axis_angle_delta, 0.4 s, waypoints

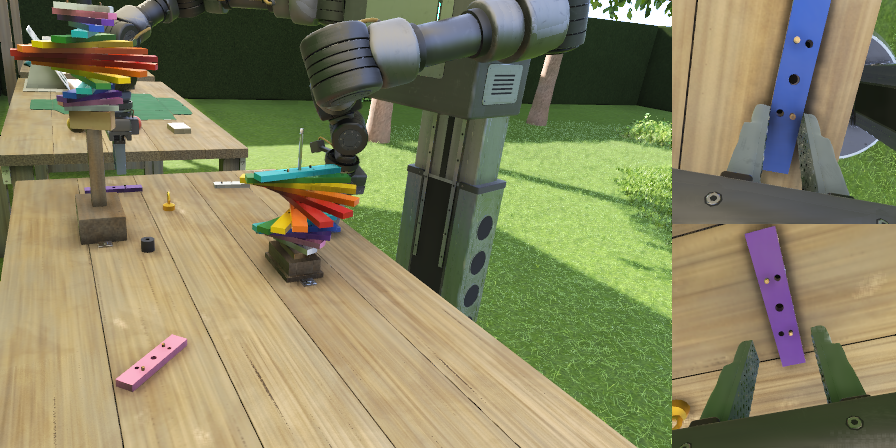R 499 -506 61, 0 0 -100, -26 -97 0, 42. L 220 -72 24, -7 -25 -97, -96 28 0, 23. Base. Camera 952 721 427, -64 -68 -36, -74 66 9

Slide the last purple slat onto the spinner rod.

right position: 0.0 0.0 0.0
left position: 0.8 0.3 7.1; rotation: 0.00 0.00 1.00 22.1; gripper: 0.0
base: 0.0 0.0 0.0
